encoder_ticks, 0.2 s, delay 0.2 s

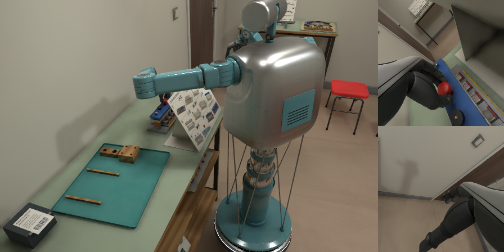R joints 48 18 -23 116 20 -112 30, 515 -181 242, 0 0 -100, 100 0 0, 96, tips 15 -12 123, 21 106 124, 4 106 125. L joints 85 72 -96 102 102 -42 -32, 468 316 134, 0 1 -100, -61 79 0, 27, tips 16 -26 124, 24 -68 126, 6 -68 125. Torso joints 346. Base. Camera -796 865 898, 72 -40 -57, -50 -86 -3
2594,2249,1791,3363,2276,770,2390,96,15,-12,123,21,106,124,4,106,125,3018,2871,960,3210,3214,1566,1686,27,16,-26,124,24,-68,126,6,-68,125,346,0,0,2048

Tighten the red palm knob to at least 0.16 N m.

2594,2249,1792,3363,2276,770,2390,96,15,-12,123,21,106,124,4,106,125,2980,2722,1046,2952,3438,1220,1082,9,17,-47,118,22,-55,122,5,-59,121,346,0,0,2048
